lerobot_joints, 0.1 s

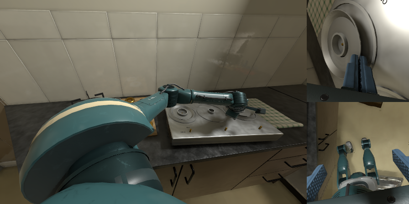R joints 140 20 -97 69 -47 115 -124, 403 -107 479, 0 0 -100, 0 -100 0, 110. L joints 77 32 -81 69 43 -57 -35, 719 234 102, 72 9 -69, -69 -9 -72, 2. Torso joints 403. Base. Head 60 34. Camera 74 77 489, 41 72 -56, 87 -50 0
{"right_j1.pos": 140.5, "right_j2.pos": 20.4, "right_j3.pos": -97.3, "right_j4.pos": 69.3, "right_j5.pos": -47.4, "right_j6.pos": 115.4, "right_j7.pos": -124.2, "right_grip.pos": 100, "left_j1.pos": 76.8, "left_j2.pos": 32.2, "left_j3.pos": -80.5, "left_j4.pos": 69.2, "left_j5.pos": 42.7, "left_j6.pos": -56.7, "left_j7.pos": -35.0, "left_grip.pos": 2, "t1.pos": 403.2, "forward.pos": 0.0, "left.pos": 0.0, "turn_left.pos": 0.0, "pan.pos": 60.2, "tilt.pos": 34.3}

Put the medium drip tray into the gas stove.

{"right_j1.pos": 140.5, "right_j2.pos": 20.4, "right_j3.pos": -97.3, "right_j4.pos": 69.5, "right_j5.pos": -47.4, "right_j6.pos": 115.3, "right_j7.pos": -124.1, "right_grip.pos": 100, "left_j1.pos": 76.6, "left_j2.pos": 32.2, "left_j3.pos": -80.6, "left_j4.pos": 69.3, "left_j5.pos": 42.5, "left_j6.pos": -56.8, "left_j7.pos": -34.8, "left_grip.pos": 0, "t1.pos": 403.8, "forward.pos": 0.0, "left.pos": 0.0, "turn_left.pos": 0.0, "pan.pos": 60.2, "tilt.pos": 34.3}
